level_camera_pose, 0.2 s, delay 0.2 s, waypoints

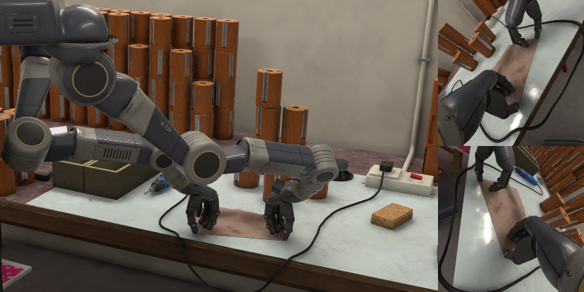R 176 703 1553, 4 100 3, -59 0 81, 24, tips 15 27 124, 21 66 125, 4 66 125, -12 66 122, -28 68 109. L -14 704 1569, 0 100 0, -77 0 -64, 25, tips 15 -27 124, 21 -67 125, 4 -66 125, -12 -66 122, -28 -68 110. Camera 718, 1 30 95, 100 -4 0
R544676638504600503441500581024t500500500i500500500m500500500r500500500l500500500 L497676642500600500423500436025t500500500i500500500m500500500r500500500l500500500

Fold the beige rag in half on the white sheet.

R543677638503600503441499581017t500504500i500495500m500495500r500495500l500495500 L497677643500600500423500436019t500497500i500503500m500504500r500506500l500505500
